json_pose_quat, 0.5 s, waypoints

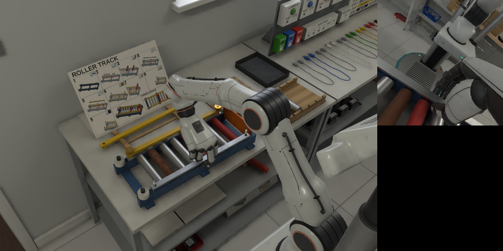R 549 7 84, 0 0 -100, -100 1 0, 13, tips 22 50 176, 33 84 178, 9 85 177, -14 60 79, -31 60 72. Base. Camera -125 565 1106, 58 -42 -70, -59 -81 0
{"arm": {"position": [0.549, 0.007, 0.084], "rotation": [0.001, 0.704, -0.711, 0.000], "gripper": 0.013, "thumb": [0.022, 0.050, 0.176], "index": [0.033, 0.084, 0.178], "middle": [0.009, 0.085, 0.177], "ring": [-0.014, 0.060, 0.079], "little": [-0.031, 0.060, 0.072]}, "base": [0.000, 0.000, 0.000]}

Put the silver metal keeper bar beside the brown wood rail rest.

{"arm": {"position": [0.550, 0.008, 0.092], "gripper": 0.000, "thumb": [0.026, 0.088, 0.159], "index": [0.030, 0.066, 0.170], "middle": [0.008, 0.067, 0.169], "ring": [-0.014, 0.062, 0.079]}}
